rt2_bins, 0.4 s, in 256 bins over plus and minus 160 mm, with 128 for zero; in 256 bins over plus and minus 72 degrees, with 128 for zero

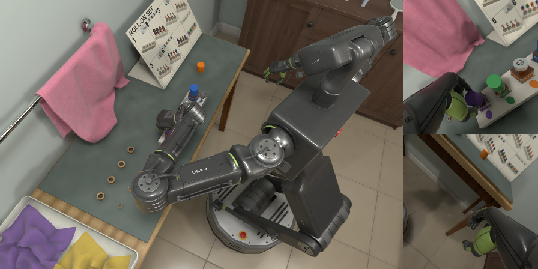R 316 -381 717, 0 0 -100, 87 49 0, 33, tips 15 23 124, 23 71 125, 6 71 125, -10 41 66, -21 39 60. L 391 256 891, 0 0 -100, -96 -28 0, 18, tips 15 -24 124, 15 -69 125, 7 -44 64, -10 -41 57, -22 -42 52. Base. Camera -45 611 1836, 31 -39 -87, -71 -70 6

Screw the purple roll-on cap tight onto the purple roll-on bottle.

0 128 128 128 128 128 128 168 128 128 128 128 128 128 128 128 128 128 128 128 128 128 128 128 128 128 128 128 98 248 128 128 128 128 128 128 128 127 127 128 128 128 128 128 128 128 128 128
